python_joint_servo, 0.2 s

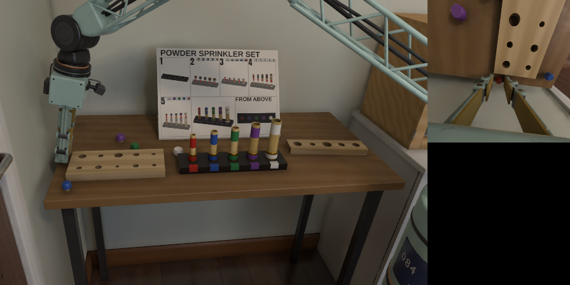R joints 24 57 64 7 48 -29, 1010 -410 835, 22 0 -98, 0 100 0, 34. Torso joints 20. Base. Camera 766 509 1368, -18 -86 -48, -98 17 6
arm.servo_j([0.426, 0.990, 1.118, 0.123, 0.839, -0.502])
arm.gripper.move(0.034)
torso.move(0.020)
base.move(0.000, 0.000, 0.000)

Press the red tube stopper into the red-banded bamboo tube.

arm.servo_j([0.426, 0.989, 1.118, 0.123, 0.838, -0.502])
